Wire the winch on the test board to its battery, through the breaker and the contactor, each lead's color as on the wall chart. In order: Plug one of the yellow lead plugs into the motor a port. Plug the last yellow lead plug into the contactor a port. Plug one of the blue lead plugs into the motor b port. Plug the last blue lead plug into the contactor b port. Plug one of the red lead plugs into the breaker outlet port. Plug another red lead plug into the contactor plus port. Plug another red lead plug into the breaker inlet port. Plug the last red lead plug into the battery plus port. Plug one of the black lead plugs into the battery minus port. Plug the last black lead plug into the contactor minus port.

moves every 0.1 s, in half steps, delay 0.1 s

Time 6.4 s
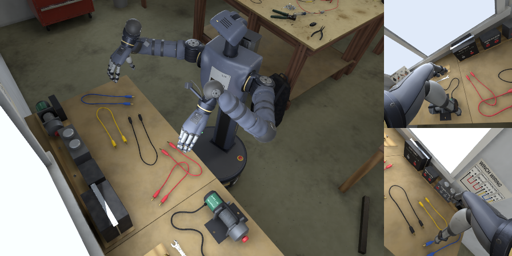C552 R431723506500600500436500423096t515488623i521606624m504606625r487607622l472604602e432734578 L508721412500600500563500577096t515512623i521394624m504394625r487393622l472396602e587723423

hold
R500496500 L500496500
R500484500e500484500 L500484500e500484500
R500468500e500468500 L500468500e500468500
R501454502e501456497 L501454502e498456501
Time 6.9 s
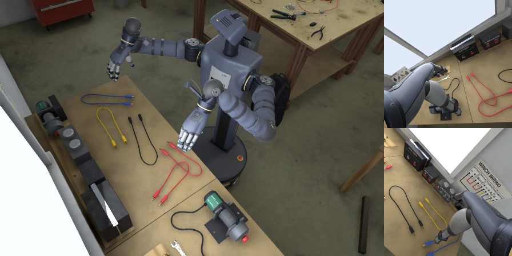C552 R430721506500600500436500423096t515488623i521606624m504606625r487607622l472604602e432732578 L508718412500600500563500577096t515512623i521394624m504394625r487393622l472396602e587721424

R501452502e500456496 L503450501e498456501
R503454501e501456497 L501454502e498456501
R502460499e500460500 L500460500e500460500
R500460500e500460500 L500462500e500462500
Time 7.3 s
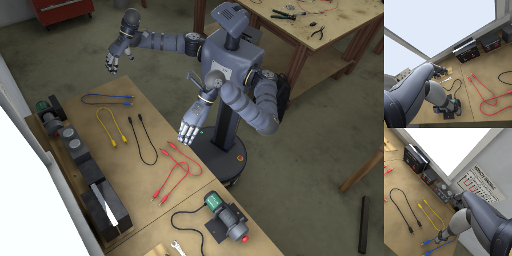C552 R431710506500600500436500423096t515488623i521606624m504606625r487607622l472604602e432722577 L509708413500600500563500577096t515512623i521394624m504394625r487393622l472396602e586711424

R500464500e500462500 L500464500e500464500
R500464500e500466500 L500464500e500464500
R500464500e500464500 L500464500e500464500
R500468500e499466503 L500468500e502466499
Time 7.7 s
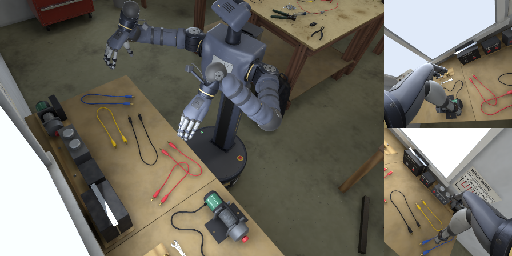C552 R431702506500600500436500423096t515488623i521606624m504606625r487607622l472604602e432714577 L508700412500600500563500577096t515512623i521394624m504394625r487393622l472396602e586703424

R500478500e500474507 L500478500e505474497
hold
hold
hold
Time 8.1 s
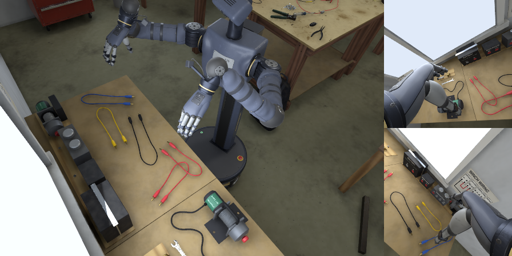C552 R431698506500600500436500423096t515488623i521606624m504606625r487607622l472604602e432708578 L509696412500600500564500577096t515512623i521394624m504394625r487393622l472396602e587697423

hold
hold
B503500502
B513500511
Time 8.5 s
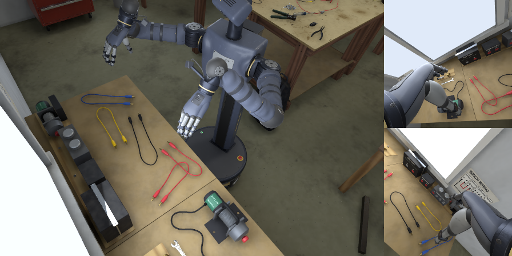C552 R431698506500600500436500423096t515488623i521606624m504606625r487607622l472604602e432709578 L508696412500600500563500577096t515512623i521394624m504394625r487393622l472396602e587698423

B528501525
L497506488 B541501537
R495506480 B548502541
B547502541
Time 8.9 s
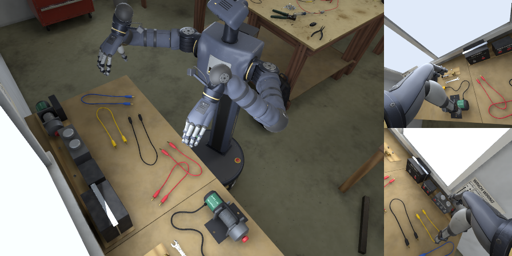C552 R426698479500600500445500417096t515488623i521606624m504606625r487607622l472604602e420709550 L513696394500600500555500583096t515512623i521394624m504394625r487393622l472396602e590698413

B539501534
R507494512 B524501520
B509500508
R507494526 L506490525
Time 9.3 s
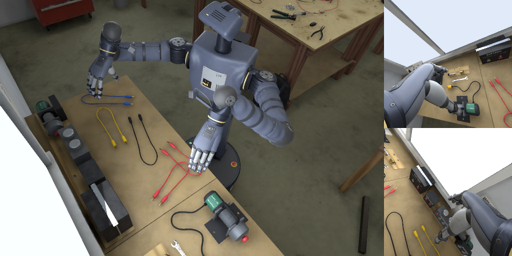C552 R424699457500600501451501413096t515488623i521606624m504606625r487607622l472604602e414708531 L517697378500600501549499587096t515512623i521394624m504394625r487393622l472396602e593698405

L506490525
hold
hold
hold
